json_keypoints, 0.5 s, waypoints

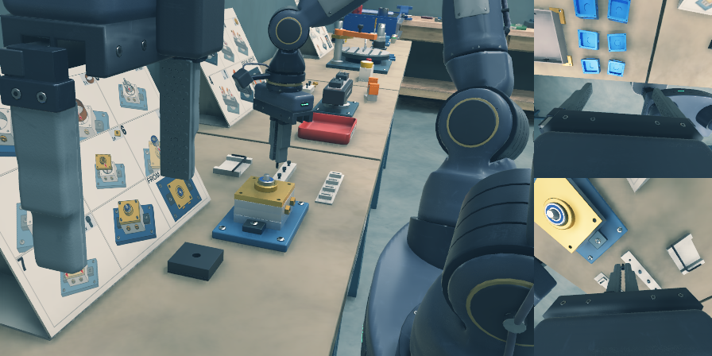R 384 -290 82, 0 0 -100, 81 -58 1, 6. L 303 385 283, 0 0 -100, 0 -100 0, 110. Base. Camera 167 624 402, 23 -90 -36, -96 -27 7
{"right": {"points": [383.3, -290.0, 201.6, 373.1, -282.8, 81.5, 394.6, -298.2, 81.7]}, "left": {"points": [303.5, 384.5, 403.5, 303.2, 319.6, 283.4, 303.2, 449.6, 283.5]}, "base": [0.0, 0.0, 0.000]}

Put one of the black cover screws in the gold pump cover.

{"right": {"points": [348.7, -212.8, 230.8, 339.3, -210.0, 110.8, 358.3, -216.2, 110.8]}, "left": {"points": [302.9, 385.2, 403.4, 302.8, 320.2, 283.4, 302.8, 450.2, 283.4]}, "base": [0.2, 0.2, 0.000]}
